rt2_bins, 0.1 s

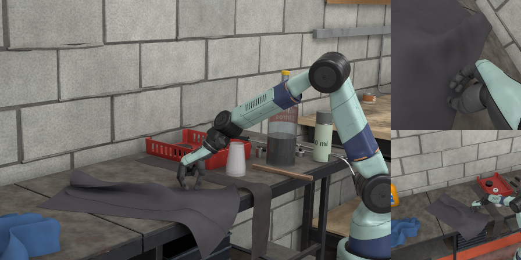R 558 -214 917, 0 1 -100, 100 -9 0, 14, tips 15 33 125, 23 62 125, 6 61 125, -10 40 66, -22 39 60. Camera 687 1647 1524, -7 -97 -22, -100 7 2

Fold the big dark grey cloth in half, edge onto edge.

0 131 126 128 127 128 130 212 128 128 128 128 128 128 128 128 128 128 128 128 128 128 128
